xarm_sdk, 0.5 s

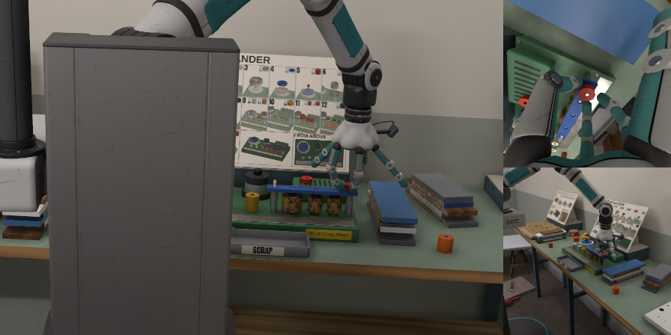R 457 -465 82, 0 0 -100, -80 60 0, 36, tips 0 -26 146, 113 -36 129, 15 21 146, -15 21 147, -112 -37 129. Base. Camera -1178 -19 646, 94 -12 -31, -11 -99 5
arm.set_servo_cartesian([457.2, -465.4, 81.8, 179.9, 0.2, -127.2])
arm.set_gripper_position(192)
arm.move_thumb(0.0, -26.2, 146.3)
arm.move_index(112.5, -36.4, 129.2)
arm.move_middle(14.8, 20.8, 146.5)
arm.move_ring(-15.5, 20.6, 146.6)
arm.move_little(-112.4, -36.9, 129.4)
base.move(0.0, 0.0, 0.0)

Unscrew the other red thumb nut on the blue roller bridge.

arm.set_servo_cartesian([457.0, -465.2, 81.6, 180.1, 0.2, -123.6])
arm.set_gripper_position(118)
arm.move_thumb(0.0, -19.4, 146.3)
arm.move_index(112.6, -36.4, 129.2)
arm.move_middle(10.6, 14.4, 146.6)
arm.move_ring(-10.7, 14.3, 146.8)
arm.move_little(-112.7, -36.5, 129.6)
